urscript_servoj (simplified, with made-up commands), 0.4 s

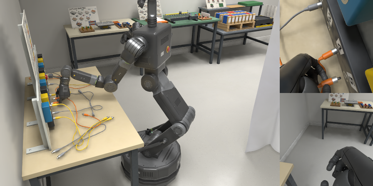R joints 22 63 -15 138 34 -90 106, 429 -304 236, 43 36 -83, 64 -77 0, 12, tips 17 28 106, 17 66 108, 6 44 74, -10 40 66, -21 39 60. L joints 31 1 31 88 -21 -98 121, 509 446 46, 70 -5 -71, 61 -47 63, 2, tips 16 -35 106, 18 -57 109, 7 -45 63, -10 -43 55, -22 -42 51. Torso joints 330. Base. Camera -662 1483 880, 40 -78 -48, -89 -45 -2
right: servoj([0.3796, 1.1071, -0.2673, 2.4015, 0.5978, -1.5636, 1.8551])
right: rq_move(222)
right: set_thumb([0.017, 0.028, 0.106])
right: set_index([0.017, 0.066, 0.108])
right: set_middle([0.006, 0.044, 0.074])
right: set_ring([-0.010, 0.040, 0.066])
right: set_little([-0.021, 0.039, 0.060])
left: servoj([0.5482, 0.0206, 0.5376, 1.5441, -0.3649, -1.7073, 2.1076])
left: rq_move(251)
left: set_thumb([0.016, -0.035, 0.106])
left: set_index([0.018, -0.057, 0.109])
left: set_middle([0.007, -0.045, 0.063])
left: set_ring([-0.010, -0.043, 0.055])
left: set_little([-0.022, -0.042, 0.051])
set_torso([0.330])
set_base([0.000, 0.000, 0.0000])

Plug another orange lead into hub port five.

right: servoj([0.3839, 1.1040, -0.2709, 2.4008, 0.5964, -1.5668, 1.8541])
right: set_middle([0.006, 0.044, 0.073])
right: set_ring([-0.010, 0.040, 0.065])
left: servoj([0.5669, 0.0458, 0.5451, 1.5141, -0.3400, -1.7083, 2.0727])
left: rq_move(255)
left: set_thumb([0.019, -0.052, 0.096])
left: set_index([0.022, -0.040, 0.097])
left: set_ring([-0.010, -0.044, 0.055])
left: set_little([-0.021, -0.041, 0.052])
set_base([0.000, 0.000, -0.0001])
